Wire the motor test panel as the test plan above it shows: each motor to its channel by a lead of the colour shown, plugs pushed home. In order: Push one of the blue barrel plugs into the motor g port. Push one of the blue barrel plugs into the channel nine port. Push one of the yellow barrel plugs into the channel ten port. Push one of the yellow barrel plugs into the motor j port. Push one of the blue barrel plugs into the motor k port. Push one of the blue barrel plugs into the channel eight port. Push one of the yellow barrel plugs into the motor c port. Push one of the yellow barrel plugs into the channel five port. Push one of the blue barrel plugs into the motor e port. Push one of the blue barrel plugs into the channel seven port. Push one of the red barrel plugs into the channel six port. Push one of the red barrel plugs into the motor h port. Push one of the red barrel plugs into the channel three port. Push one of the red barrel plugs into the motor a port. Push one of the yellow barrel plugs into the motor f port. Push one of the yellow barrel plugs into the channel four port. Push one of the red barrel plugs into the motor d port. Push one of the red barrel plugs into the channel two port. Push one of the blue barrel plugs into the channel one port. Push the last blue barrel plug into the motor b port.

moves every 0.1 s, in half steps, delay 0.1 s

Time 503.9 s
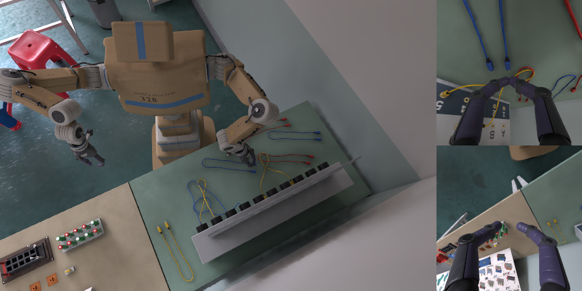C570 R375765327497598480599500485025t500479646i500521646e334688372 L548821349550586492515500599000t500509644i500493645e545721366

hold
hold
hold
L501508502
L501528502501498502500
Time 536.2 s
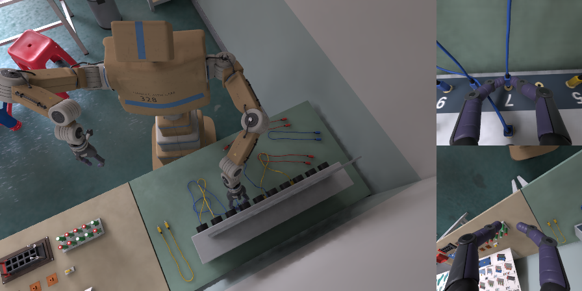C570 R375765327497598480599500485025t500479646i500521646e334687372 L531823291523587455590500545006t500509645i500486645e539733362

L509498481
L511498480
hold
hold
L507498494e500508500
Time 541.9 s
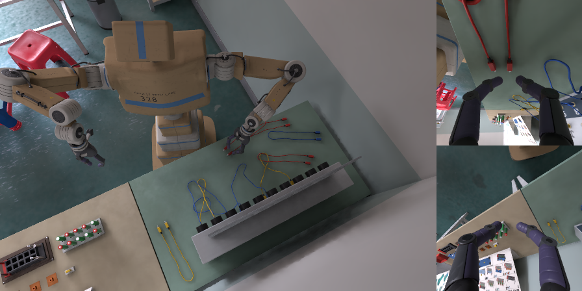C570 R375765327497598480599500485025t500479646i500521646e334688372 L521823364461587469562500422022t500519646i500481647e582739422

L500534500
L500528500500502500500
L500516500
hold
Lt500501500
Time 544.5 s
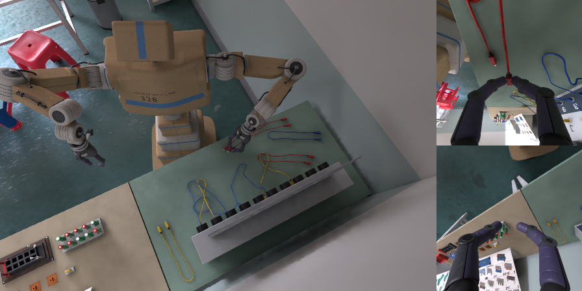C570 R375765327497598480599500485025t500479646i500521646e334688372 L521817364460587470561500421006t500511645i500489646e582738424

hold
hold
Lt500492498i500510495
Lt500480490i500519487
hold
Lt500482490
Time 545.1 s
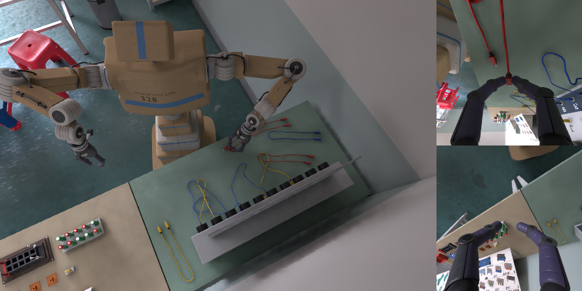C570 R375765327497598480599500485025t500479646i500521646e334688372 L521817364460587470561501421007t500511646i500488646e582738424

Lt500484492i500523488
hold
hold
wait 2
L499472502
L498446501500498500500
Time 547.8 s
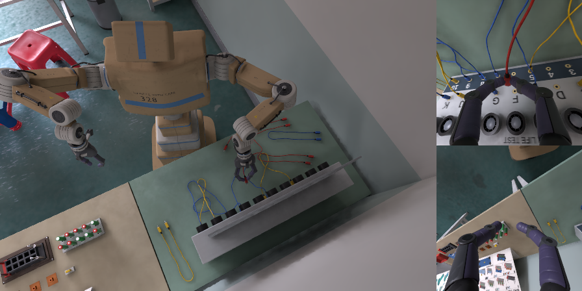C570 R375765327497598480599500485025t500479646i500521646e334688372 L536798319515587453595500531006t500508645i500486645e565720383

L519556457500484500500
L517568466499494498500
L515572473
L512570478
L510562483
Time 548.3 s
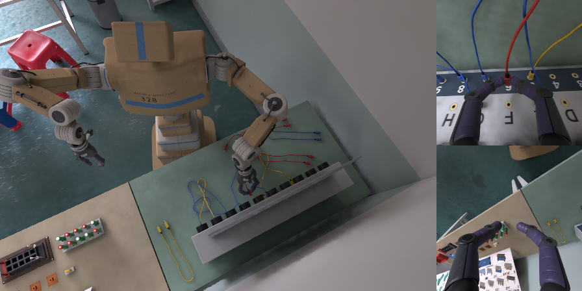C570 R375765327497598480599500485025t500479646i500521646e334688372 L541813307522587456590499544006t500508645i500486645e558729374

L507548488
L505526494
hold
hold
hold
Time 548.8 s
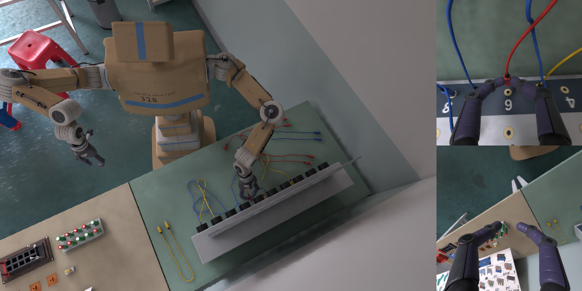C570 R375765327497598480599500485025t500479646i500521646e334688372 L543824304522587456590499544006t500508645i500486645e557736373

L499498502
hold
hold
L499498504
hold
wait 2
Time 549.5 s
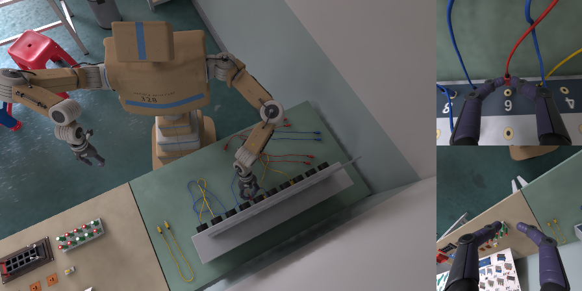C570 R375765327497598480599500485025t500479646i500521646e334688372 L543824304522587456590500544006t500508645i500486645e557736373

L503492489
L507486475499498502500
L509486473
L508492479
L509496481
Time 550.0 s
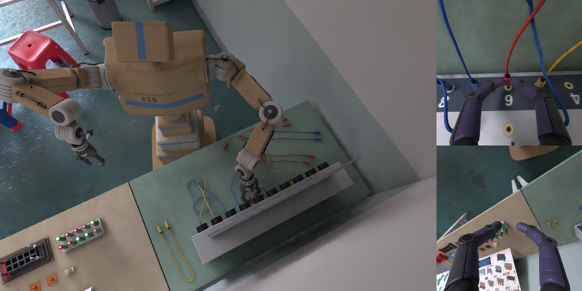C570 R375765327497598480599500485025t500479646i500521646e334688372 L545822299521587455590501544006t500508645i500486645e556736372

L510498483
L511498482
L511500482
L510500485
hold
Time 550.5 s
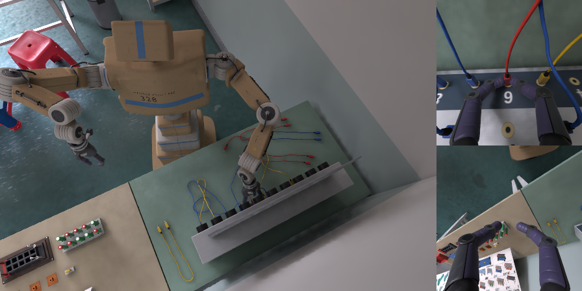C570 R375765327497598480599500485025t500479646i500521646e334688372 L547823296521587456590501544006t500508645i500486645e554737370

L505496494
L501496498
L501496498
hold
hold
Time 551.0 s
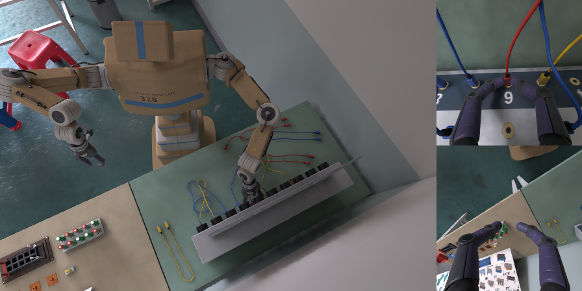C570 R375765327497598480599500485025t500479646i500521646e334688372 L546823296521587456590501544006t500509645i500486645e554737370

Lt500492496i500512495
Lt500499500i500501500
Lt500502500i500498500
Lt500504500i500496500
Lt500504500i500496500
L499496504t500503500
Lt500506500i500499500
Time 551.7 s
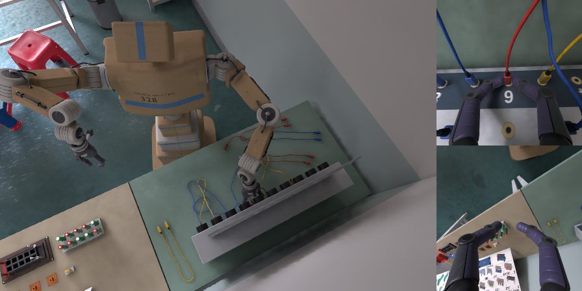C570 R375765326497598480599500485025t500479646i500521646e334688372 L547823295521587455590501544014t500513645i500483645e554737370

Lt500506501i500500501
Lt500505501i500499501
hold
L496488509t500502500i500499501
L491472519
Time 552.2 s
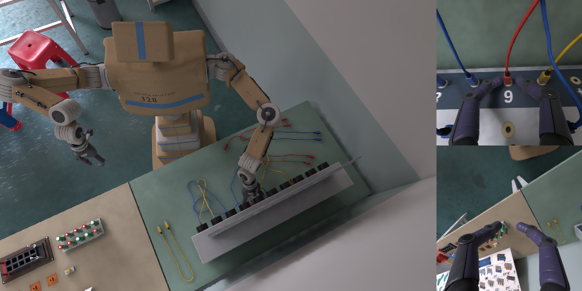C570 R375765327497598480599500485025t500479646i500521646e334688372 L547823295521587455590501544022t500520646i500481646e554737370

L487452529
L484434538
L479420543
L476416546e505448511
L473418551e501448510
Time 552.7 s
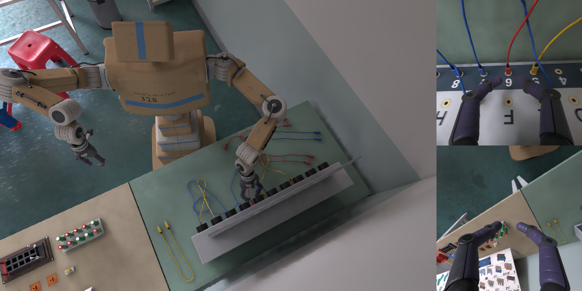C570 R375765327497598480599500485025t500479646i500521646e334688372 L543809303521586454590501544024t500521646i500480647e558729375

L472424560e501438516
L467440572e493426519
L460460584e484426515
L457476589e474434510
L457484589e473444506
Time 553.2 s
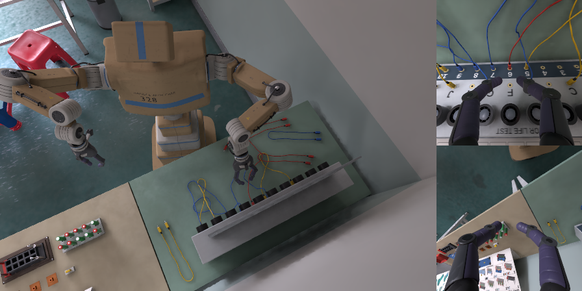C570 R375765327497598480599500485025t500479646i500521646e334688372 L534793319521586454590501544024t500521646i500480647e559712380

L465488579e468450503
L475492559e471460502
L484494540e479476500
L493496519e491494498
hold
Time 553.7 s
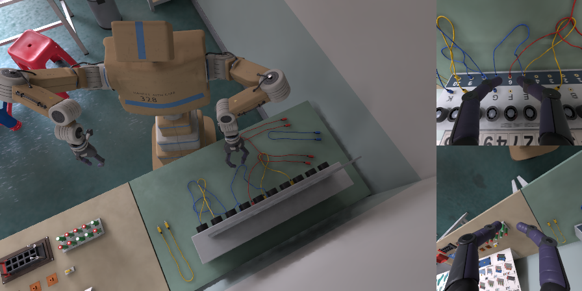C570 R375765327497598480599500485025t500479646i500521646e334688372 L526790337522586455590501544024t500521646i500480647e552700381

hold
hold
R499494504e498506492 Le505510494
R501482502e492510479 L501486502e514516490
R501466502e492502471 L502470501e519512488
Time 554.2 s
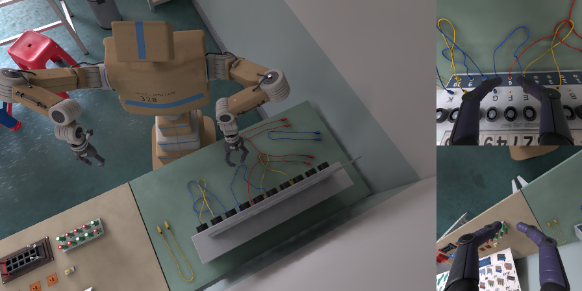C570 R375764327497598480599500485025t500479646i500521646e333688372 L526790337521587455590501544024t500521646i500480647e552700381

R501452502e496480480 L502454501e518498491
R501442504e502462493 L501444504e509480495
R501442504e506454498 L499444504e502464499
R501452504e506456498 L499450502e498460499
R499456502e504458499 L501454502e498460499
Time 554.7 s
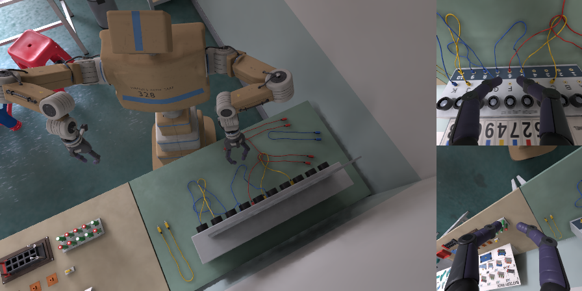C570 R375752327497598480599500485025t500479646i500521646e332682369 L526778337521587455590501544024t500521646i500480647e556697380

R500456500e503458497 L501456502e499460498
R501458502e503458495 L501460502e499462496
R501470504e500464494 L499470502e498468492
R499484502 L499484502
R499494502
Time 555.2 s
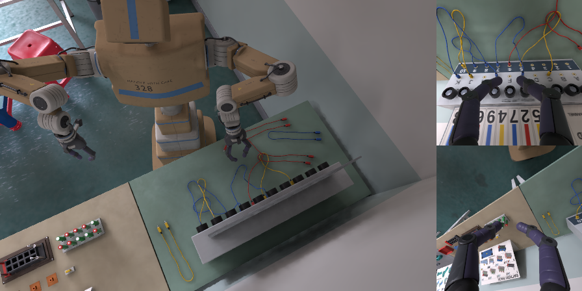C570 R375742327497598480599500485025t500479646i500521646e332670369 L526768337521587455590501544024t500521646i500480647e556686380

hold
L501494504
hold
L501498504
L503512503499512498500e510508505
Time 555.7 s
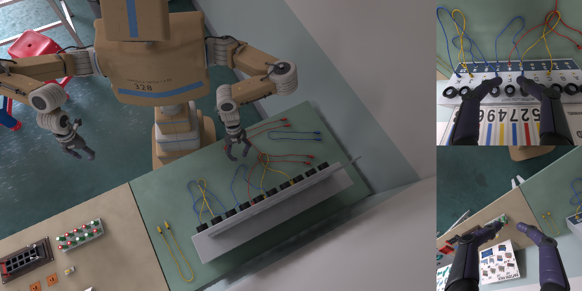C570 R375742327497598480599500485025t500479646i500521646e332670369 L526768337521587455590501544024t500521646i500480647e556686380

L506528505499524498500e528518517
L506538507500534500500e545540527
L508542506500538500500
L508544506500540500500
L509546508500538500500
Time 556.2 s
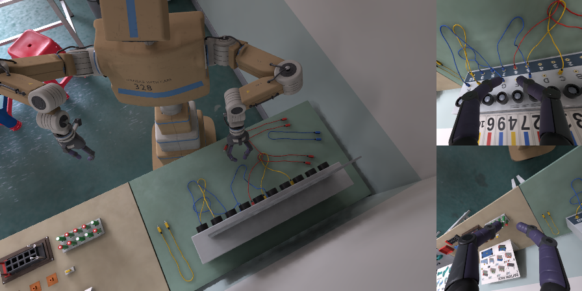C570 R375741327497598480599500485025t500479646i500521646e332670369 L527776337512587452597500523024t500521646i500480647e564693385

L505546511498538501500
L500546515498538501500
L495546520500538500500
L493548527500540500500
L488546539499540502500
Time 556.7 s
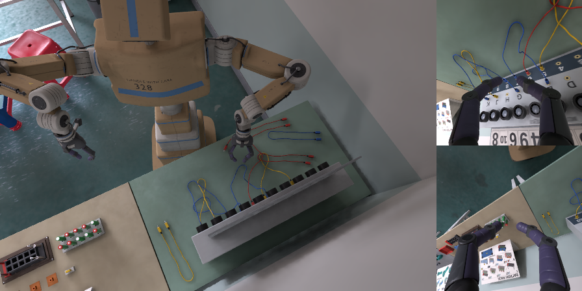C570 R375741327497598480599500485025t500479646i500521646e332670369 L528789340495587451599499489024t500521646i500480647e575708398

L486544554499538502500
L481544564498538501500
L477546571500540500500
L475546572501540502500
L475548574501538502500
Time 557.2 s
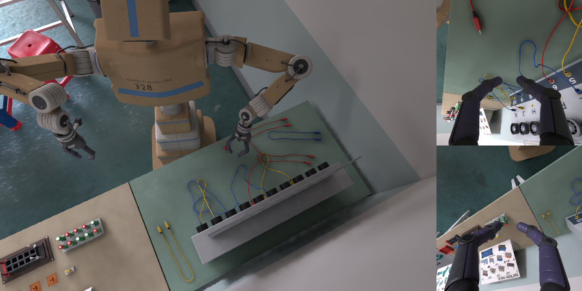C570 R375741327497598480599500485025t500479646i500521646e332670368 L523802354478587456589499455024t500521646i500480647e581717413

L474552574498538501500
L475554572498536501500
L481554549501526502500
L488548522501514502500
L495530506
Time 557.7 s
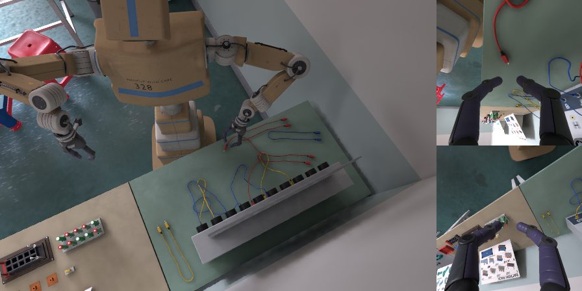C570 R375741327497598480599500485025t500479646i500521646e332670368 L517817371465587465571500430024t500521646i500480647e581723419

L499510502
hold
hold
hold
hold
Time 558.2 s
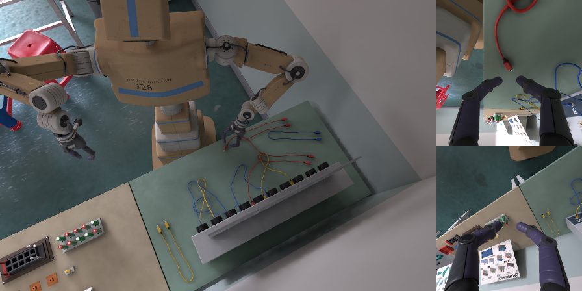C570 R375741327497598480599500485025t500479646i500521646e332670368 L516821372464587465570500428024t500521646i500480647e581725417

L498496501
L498496499
hold
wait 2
L499504502500490500500
L497510503500478500500
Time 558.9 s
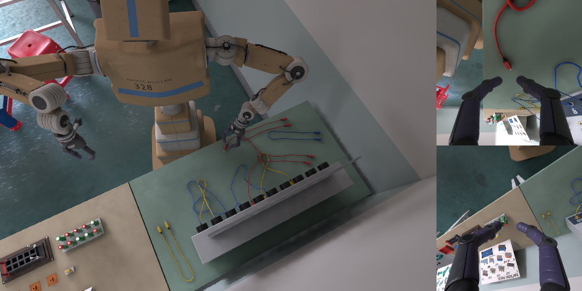C570 R375742327497598480599500485025t500479646i500521646e332670368 L516821371464587465570500428024t500521646i500480647e581724417

L493514504499472498500
L492516502499470498500
L492522502498468501500e489536491
L494526502498470501500e488542495
L497530503500480500500e488538493
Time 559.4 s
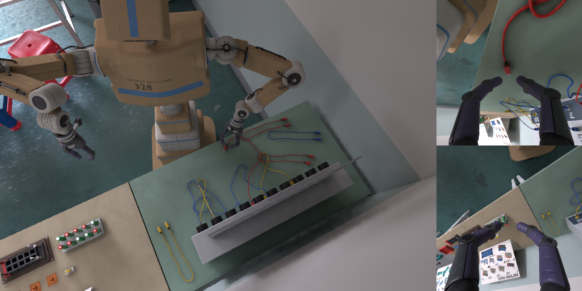C570 R375741327497598480599500485025t500479646i500521646e332670368 L515825371474587458585500448024t500521646i500480647e579731414

L498530501
L498518501
hold
Li500499500
hold
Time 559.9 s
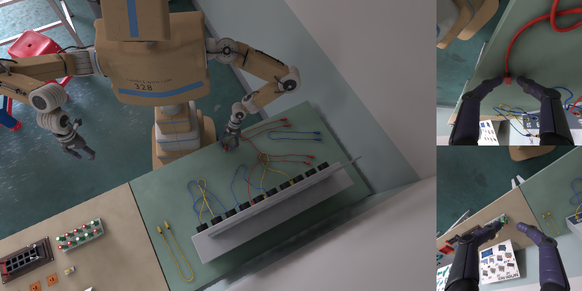C570 R375741327497598480599500485025t500479646i500521646e332670368 L515831371478587455590500455024t500521646i500480646e577737413

Lt500496500i500504500
hold
Lt500496500
Lt500495500i500505500
Li500505500
Lt500495500i500505500
Lt500495500i500505500
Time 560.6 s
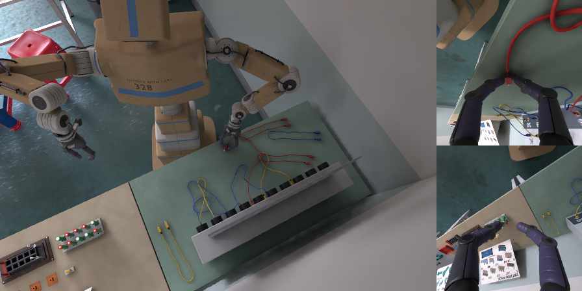C570 R375742327497598480599500485025t500479646i500521646e332670368 L515831371478587455590500455014t500516646i500485647e577737413

L501500504500500500500t500495500i500505500
Lt500499499i500502499
L499498504t500489495i500517492
L499494504t500479489i500531482
L499480502t500476487i500534479
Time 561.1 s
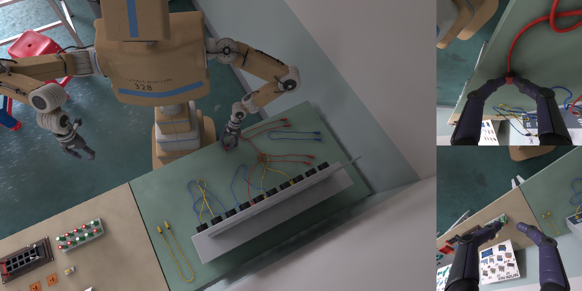C570 R375742327497598480599500485025t500479646i500521646e332670368 L515831371478587455590500456008t500513646i500488647e577737413

L497466503t500483491i500526486
L497454505t500489495i500518492
L499446504
L499450502t500487494i500520490
L499460502
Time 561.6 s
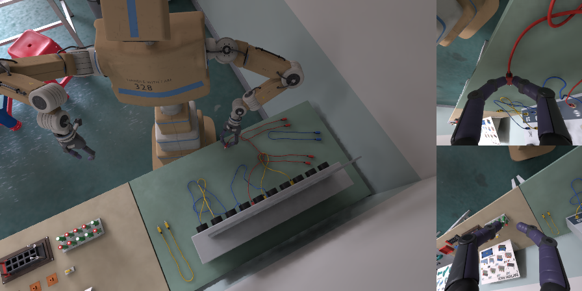C570 R375741327497598480599500485025t500479646i500521646e332670368 L515822372478587455590500456006t500512645i500489646e579731416

L499478502t500488495i500519491
Li500518491
hold
hold
hold
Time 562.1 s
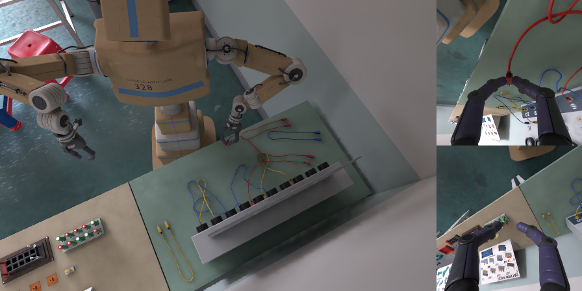C570 R375742327497598480599500485025t500479646i500521646e332670368 L515817372478587455590500455006t500512646i500489646e580729418

hold
hold
L497498505
hold
L499498502
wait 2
Lt500491498i500510496
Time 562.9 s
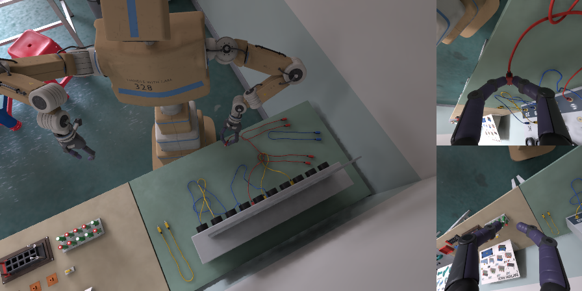C570 R375741327497598480599500485025t500479646i500521646e332670368 L514817372478587455590500455006t500512646i500489646e580729418

Lt500479490i500519487
hold
Lt500481490
Lt500484491i500523487
Lt500485492
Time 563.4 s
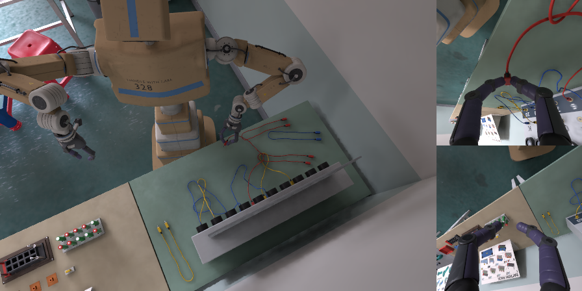C570 R375741327497598480599500485025t500479646i500521646e332670368 L514817372478587455590500455006t500509645i500486645e580729418

hold
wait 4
L492484502513500496500
L490468503524502489500
L501458498530500483500
L506456492534498480500e443438354
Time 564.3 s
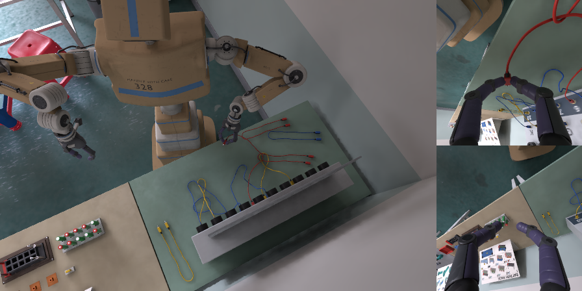C570 R375741327497598480599500485025t500479646i500521646e332670368 L513814372479591463589502455006t500509645i500486645e579727410

L508454485537496477500
L503456476537492477500
L495460456532484480500
L489464434525474486500
L487470412515466494500
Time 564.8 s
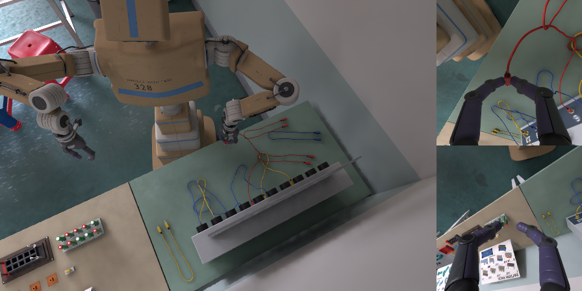C570 R375742327497598480599500485025t500479646i500521646e332670368 L514804367496599491592500461006t500509645i500486645e564711381

L486476400505464496500
L487478398501462498500
L490480399500460500500e448488465
L489484403498462501500
L488486401496462499500
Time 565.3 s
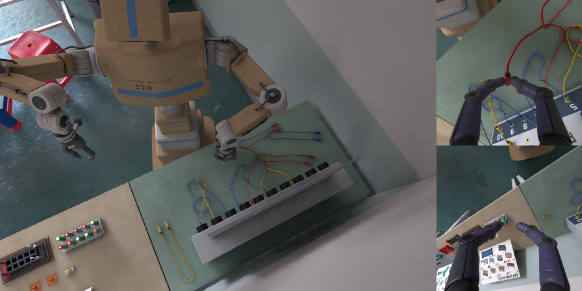C570 R375742327497598480599500485025t500479646i500521646e332670369 L511798341500600499600500493006t500509645i500486645e551706369

L486488402491462496500
L487488406484464496500
L489490412480466495500
L493494419477468494500
L496502422473470491500
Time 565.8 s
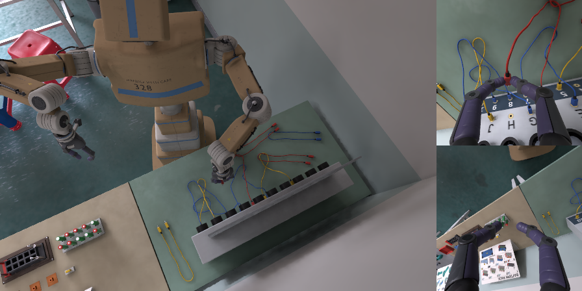C570 R375742327497598480599500485025t500479646i500521646e332670369 L508795315504600491596499527006t500509645i500486645e536706361

L501510425469474488500
L511522430467484487500
L520532438465492485500
L523534450467496487500
L521532465474498489500e487526498
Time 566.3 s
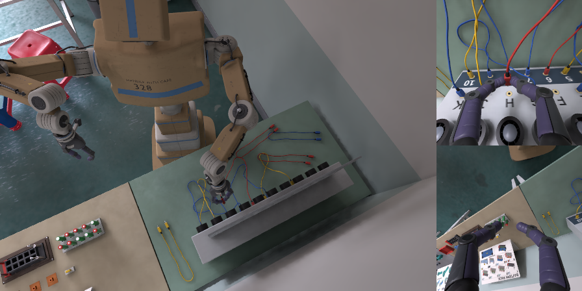C570 R375742327497598480599500485025t500479646i500521646e332670369 L510800294517593468589499545006t500509645i500487645e525712358

L511520482485500492500e492518500
Le496510501
hold
L501496504498500501500
hold
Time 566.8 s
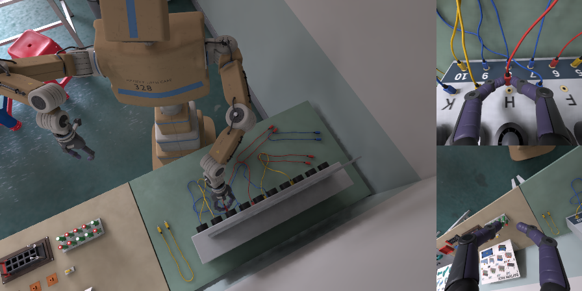C570 R375741327497598480599500485025t500479646i500521646e332670369 L513804289523588458589499546006t500509645i500487645e524716358

L503498503
hold
L501498504
hold
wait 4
L507496490501500502500
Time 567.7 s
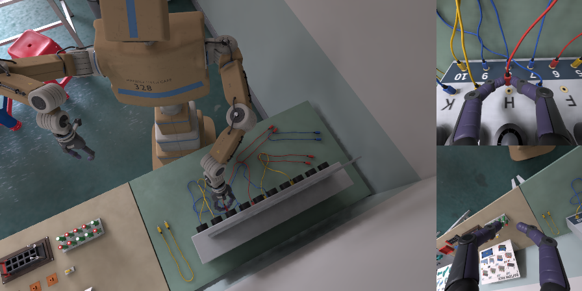C570 R375742327497598480599500485025t500479646i500521646e332670369 L513804289523588457589500546006t500509645i500487645e524716358

L516494475
L517496472502500501500
L515498479
L512496484
L510496485
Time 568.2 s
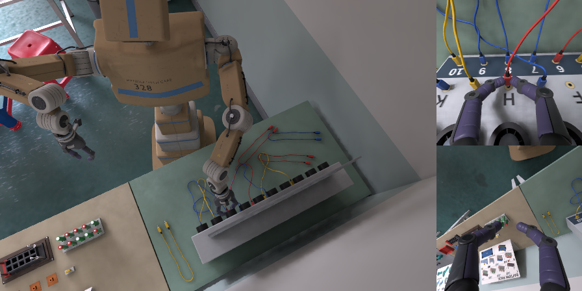C570 R375742327497598480599500485025t500479646i500521646e332670369 L516804283522589459589500546006t500509645i500487645e520718357

L510498485
L510498485498498501500
L511498487
hold
L506498498
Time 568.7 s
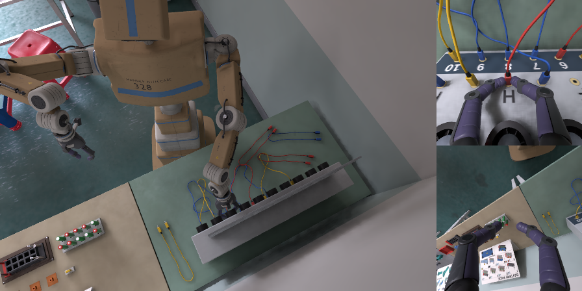C570 R375742327497598480599500485025t500479646i500521646e332670368 L517804280521589460588500547006t500510645i500488644e515721357

L504496501
L504496501
hold
hold
Lt500492496i500512495
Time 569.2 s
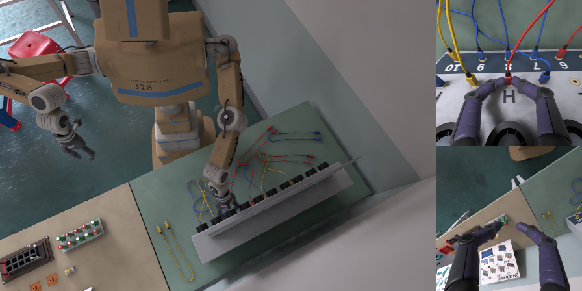C570 R375742327497598480599500485025t500479646i500521646e332670368 L517804280522589459588500547006t500510645i500488644e516720357

Lt500499500i500501500
Lt500502500i500498500
Lt500504500i500496500
hold
Li500497500
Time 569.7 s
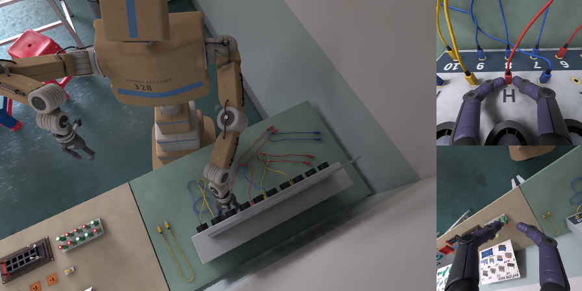C570 R375742326497598480599500485025t500479646i500521646e332670369 L517804279522589459588500547012t500513645i500485644e516720357

Lt500505500i500498501
Lt500505501i500498502
Lt500505501i500498502
Li500498502
L497490511t500502500
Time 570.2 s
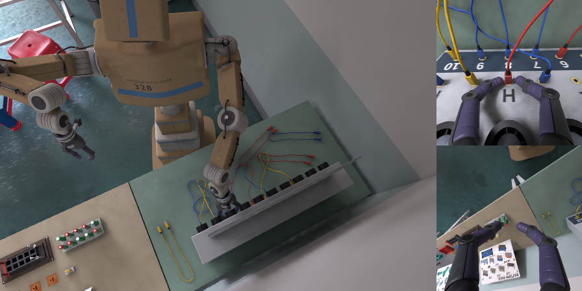C570 R375742327497598480599500485025t500479646i500521646e332670369 L517804280522588459588500547022t500520646i500481646e516720357

L490472524
L484458546
L479454573e552448506
L500460585500494500500e558454514
L541472584502486499500
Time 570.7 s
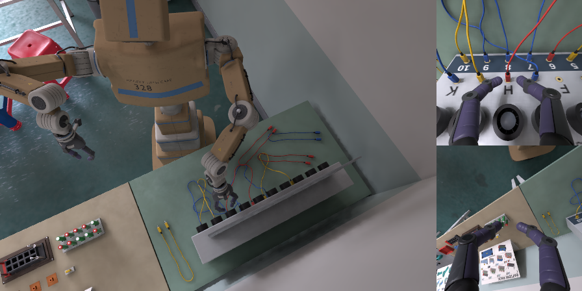C570 R375742327497598480599500485025t500479646i500521646e332670369 L513796290522588458588500547024t500521646i500480647e526712358

L574488570502482499500
L589500557502478499500
L597504549500476500500
L599506548500478500500
L600504550502478499500
